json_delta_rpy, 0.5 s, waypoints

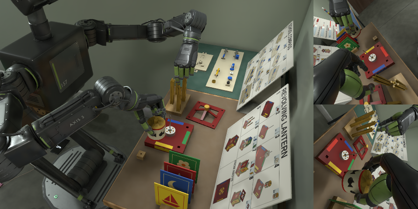R 513 -114 962, 47 -3 -88, 6 100 0, 52, tips 16 11 124, 24 78 125, 6 77 125, -10 42 56, -22 42 51. L 508 147 966, 0 -1 -100, 0 100 -1, 20, tips 15 -22 124, 15 -71 126, 6 -43 74, -10 -40 66, -21 -39 59. Base. Camera 747 -643 1540, -30 70 -65, 92 38 -2

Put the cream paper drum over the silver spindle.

{"right": {"position": {"x": 5.6, "y": 117.8, "z": 0.1}, "rotation": {"roll": -0.2, "pitch": -0.1, "yaw": -4.1}, "grip": 0.39, "thumb": {"thumb_x": -0.4, "thumb_y": 9.7, "thumb_z": -0.1}, "index": {"index_x": -0.4, "index_y": -4.4, "index_z": -0.4}, "middle": {"middle_x": -0.1, "middle_y": -5.5, "middle_z": -1.1}, "ring": {"ring_x": -0.2, "ring_y": 0.2, "ring_z": -0.1}, "little": {"little_x": 0.7, "little_y": -0.8, "little_z": 0.3}}, "left": {"position": {"x": 0.1, "y": 0.7, "z": 0.2}, "grip": 0.21, "thumb": {"thumb_x": -0.3, "thumb_y": -0.1, "thumb_z": 0.3}, "index": {"index_x": -0.4, "index_y": -0.4, "index_z": 0.3}, "middle": {"middle_x": -0.1, "middle_y": -0.3, "middle_z": -0.1}, "ring": {"ring_x": 0.0, "ring_y": 0.0, "ring_z": 0.3}, "little": {"little_x": 0.3, "little_y": 0.0, "little_z": 0.3}}, "base": {"forward": 0.1, "left": 0.1, "turn_left": 0.0}}
